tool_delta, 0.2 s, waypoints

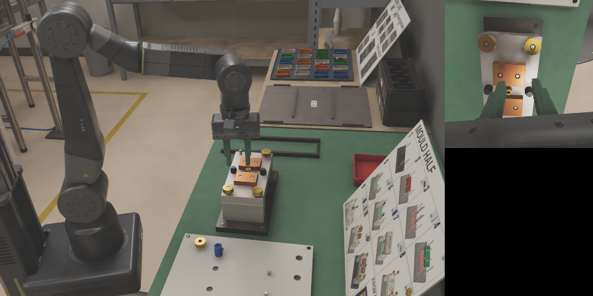R -2 599 907, 0 100 0, -100 0 6, 36. Camera 742, -4 53 85, 100 7 0

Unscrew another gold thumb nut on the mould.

R451470499500499533500
